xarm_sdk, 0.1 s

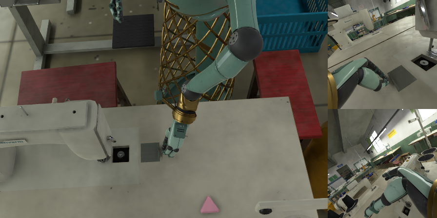R 342 115 396, 32 93 -18, 94 -33 1, 81, tips 13 -10 103, 18 89 104, 3 89 105. L 450 260 20, 28 -30 -91, -72 -70 0, 0, tips 13 -34 103, 14 -44 104, 5 -36 61. Camera 726 590 983, -33 -38 -86, -68 73 -6
right.set_servo_cartesian([341.7, 114.6, 396.5, 176.8, -79.7, 74.0])
right.set_gripper_position(850)
right.move_thumb(12.6, -10.2, 103.3)
right.move_index(17.8, 89.0, 104.3)
right.move_middle(3.4, 89.5, 105.3)
left.set_servo_cartesian([449.7, 260.2, 20.3, 179.8, -24.3, -45.7])
left.set_gripper_position(0)
left.move_thumb(13.0, -34.5, 102.9)
left.move_index(14.0, -44.3, 103.8)
left.move_middle(5.4, -36.4, 60.6)

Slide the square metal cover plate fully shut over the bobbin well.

right.set_servo_cartesian([341.6, 114.9, 396.6, 176.5, -79.8, 74.3])
left.set_servo_cartesian([447.9, 263.7, 14.6, 179.8, -24.0, -45.7])
left.set_gripper_position(9)
left.move_thumb(13.1, -29.3, 104.6)
left.move_index(13.1, -49.1, 105.5)
left.move_middle(5.4, -36.4, 61.9)
